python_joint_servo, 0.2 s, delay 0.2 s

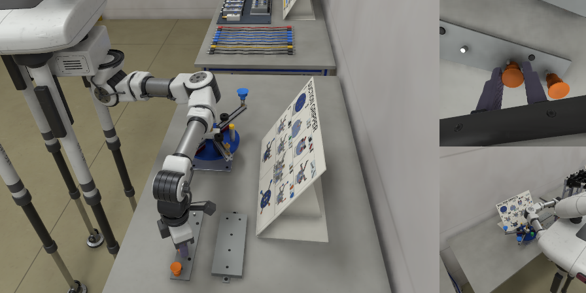R joints 19 101 97 87 79 84 52, 508 -506 29, 0 0 -100, 41 -91 0, 27. Torso joints 592. Base. Camera 661 -1060 820, -5 77 -63, 100 2 -5
arm.servo_j([0.332, 1.756, 1.692, 1.510, 1.376, 1.459, 0.901])
arm.gripper.move(0.027)
torso.move(0.592)
base.move(0.000, 0.000, 0.000)

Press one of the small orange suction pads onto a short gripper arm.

arm.servo_j([0.333, 1.777, 1.672, 1.500, 1.356, 1.482, 0.907])
arm.gripper.move(0.000)
